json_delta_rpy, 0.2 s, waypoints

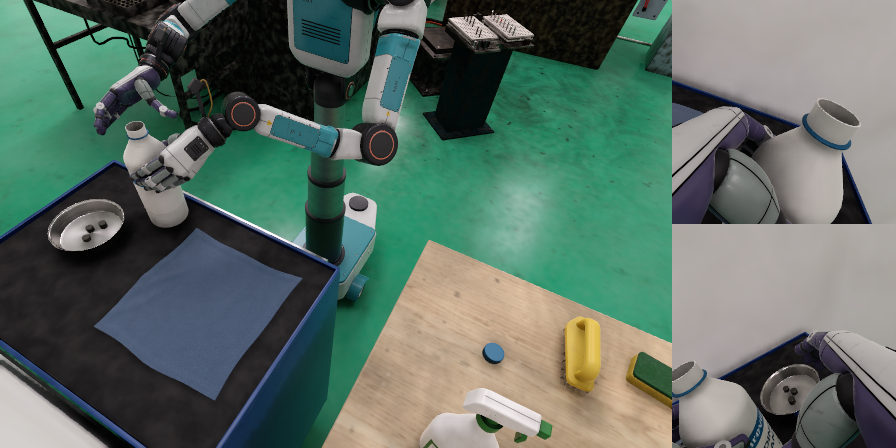R 532 -184 254, 54 68 -49, 78 -62 0, 93, tips 15 -28 112, 21 121 107, 4 123 111, -12 123 108, -30 117 86. L 595 -102 224, 30 -82 -50, -94 -35 1, 79, tips 14 4 122, 20 -90 122, 4 -89 123, -13 -88 120, -28 -85 106. Camera 978 517 779, -60 -28 -75, -48 88 5

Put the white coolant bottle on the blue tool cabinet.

{"right": {"position": {"x": -0.7, "y": 0.2, "z": 0.4}, "thumb": {"thumb_x": 0.1, "thumb_y": -0.2, "thumb_z": -0.1}, "index": {"index_x": 0.0, "index_y": 0.0, "index_z": 0.1}, "middle": {"middle_x": 0.0, "middle_y": 0.0, "middle_z": 0.1}, "ring": {"ring_x": -0.1, "ring_y": -0.3, "ring_z": -0.5}, "little": {"little_x": 0.8, "little_y": -0.5, "little_z": 0.1}}, "left": {"position": {"x": -1.4, "y": 1.1, "z": -2.6}, "rotation": {"roll": 0.1, "pitch": 0.1, "yaw": 0.0}, "grip": 0.68, "thumb": {"thumb_x": 5.8, "thumb_y": -35.9, "thumb_z": -2.0}, "index": {"index_x": 0.2, "index_y": 18.1, "index_z": 1.0}, "middle": {"middle_x": 0.5, "middle_y": 7.1, "middle_z": -0.1}, "ring": {"ring_x": -0.1, "ring_y": 2.8, "ring_z": 0.1}, "little": {"little_x": 0.1, "little_y": -0.1, "little_z": 0.5}}}
